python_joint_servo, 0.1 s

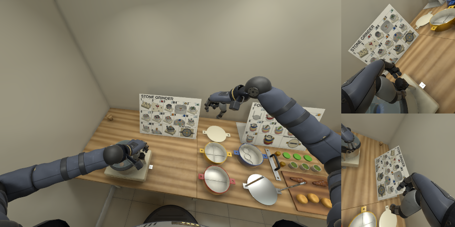R joints 47 51 -42 109 70 -71 -2, 531 -199 377, 0 0 -100, 70 71 0, 27, tips 14 18 124, 15 75 126, 6 44 74, -10 40 66, -21 40 60. L joints 31 54 -73 119 18 -51 50, 411 154 174, -1 0 -100, -89 46 0, 40, tips 15 -19 125, 24 -74 125, 7 -74 125, -10 -41 66, -21 -39 59. Torso joints 920. Base. Head 0 49. Camera 128 0 829, 66 0 -75, 0 -100 0
right.servo_j([0.819, 0.893, -0.740, 1.898, 1.221, -1.243, -0.039])
right.gripper.move(0.027)
right.move_thumb(0.014, 0.018, 0.124)
right.move_index(0.015, 0.075, 0.126)
right.move_middle(0.006, 0.044, 0.074)
right.move_ring(-0.010, 0.040, 0.066)
right.move_little(-0.021, 0.040, 0.060)
left.servo_j([0.549, 0.945, -1.275, 2.078, 0.316, -0.888, 0.870])
left.gripper.move(0.040)
left.move_thumb(0.015, -0.019, 0.125)
left.move_index(0.024, -0.074, 0.125)
left.move_middle(0.007, -0.074, 0.125)
left.move_ring(-0.010, -0.041, 0.066)
left.move_little(-0.021, -0.039, 0.059)
torso.move(0.920)
base.move(0.000, 0.000, 0.000)
head.move(0.001, 0.850)

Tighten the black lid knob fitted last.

right.move_thumb(0.014, 0.017, 0.124)
right.move_ring(-0.010, 0.040, 0.065)
right.move_little(-0.022, 0.040, 0.059)
left.servo_j([0.487, 0.903, -1.225, 2.101, 0.213, -1.018, 1.023])
left.gripper.move(0.041)
left.move_thumb(0.014, -0.019, 0.124)
left.move_index(0.025, -0.075, 0.125)
head.move(-0.001, 0.848)
